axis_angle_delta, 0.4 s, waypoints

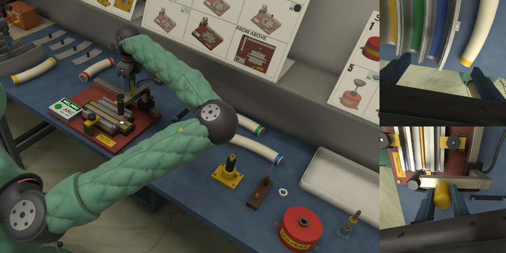R 631 -35 203, 0 0 -100, 95 31 0, 28. L 507 652 167, 0 0 -100, 0 -100 0, 110. Camera -112 -808 992, 62 40 -68, 60 -79 8

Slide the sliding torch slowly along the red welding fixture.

right position: 0.1 -0.3 0.0; rotation: -1.00 -0.06 -0.08 0.3; gripper: 2.2
left rotation: 0.80 0.41 -0.44 0.1
